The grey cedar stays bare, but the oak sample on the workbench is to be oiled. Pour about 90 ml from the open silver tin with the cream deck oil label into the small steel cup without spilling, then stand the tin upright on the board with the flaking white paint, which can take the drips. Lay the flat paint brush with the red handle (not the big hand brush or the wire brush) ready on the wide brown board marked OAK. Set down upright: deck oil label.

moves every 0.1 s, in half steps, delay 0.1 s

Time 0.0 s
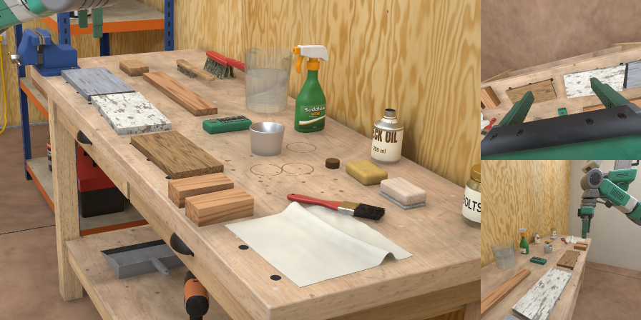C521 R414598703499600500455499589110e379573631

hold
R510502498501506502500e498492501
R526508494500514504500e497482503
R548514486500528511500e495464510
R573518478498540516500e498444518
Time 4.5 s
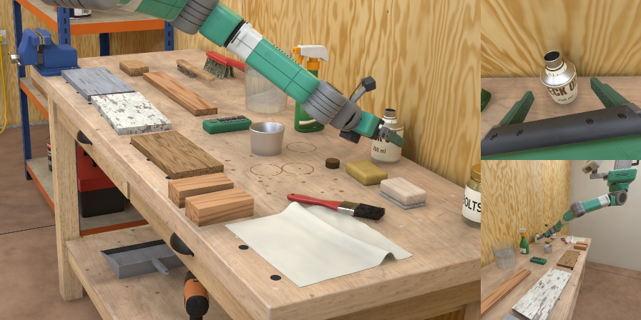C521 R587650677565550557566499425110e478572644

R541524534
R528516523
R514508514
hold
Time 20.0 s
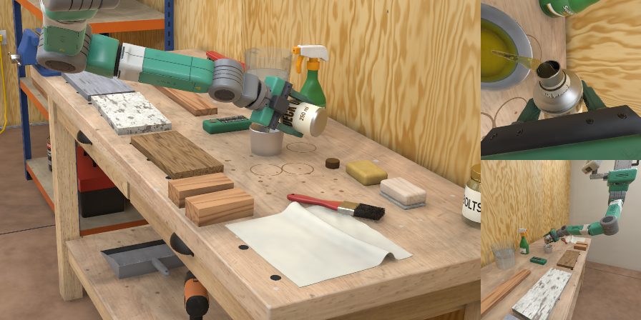C521 R542642679580547538533414538066e413592642

R500496500498500494500
hold
hold
hold
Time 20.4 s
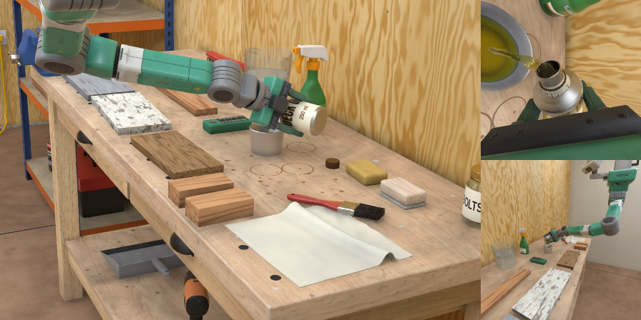C521 R542641679581545537531413539066e412593641

hold
hold
R500498500
R499498498499500498500
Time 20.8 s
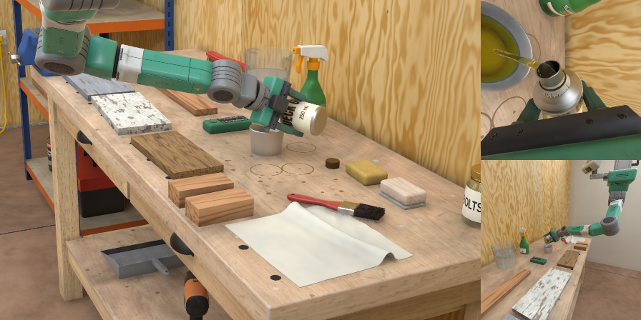C521 R542641679581545537531413539066e412593641

R499498498497500497500
R500498500497500497500
R501498502499500496500
R501498502499500496500
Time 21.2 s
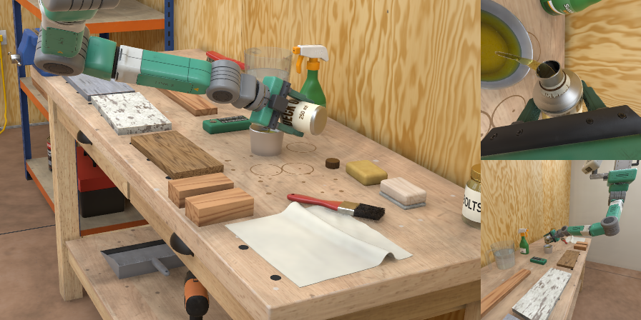C521 R542641679582545536530413540066e412594641

R500500500499500496500
R500500500499500496500
R500500500497500497500
R500498500497500497500
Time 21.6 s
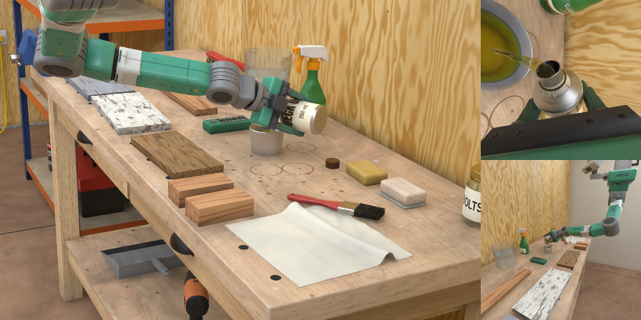C521 R542641679583543536527413541066e411595640

hold
R500498500499500496500
R500498500499500496500
hold
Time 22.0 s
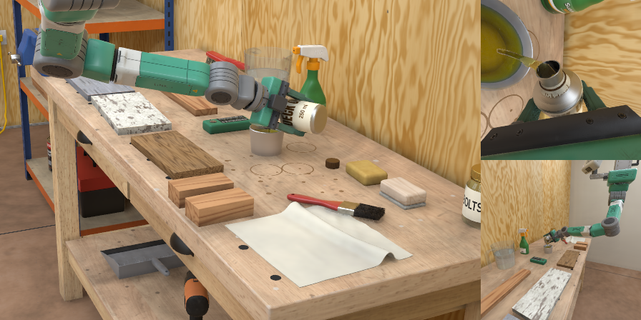C521 R542641679584542535525413542066e411595640

R500500500505500509500
R500504500512500519500
R501506502516500526500
R499508503519500527500
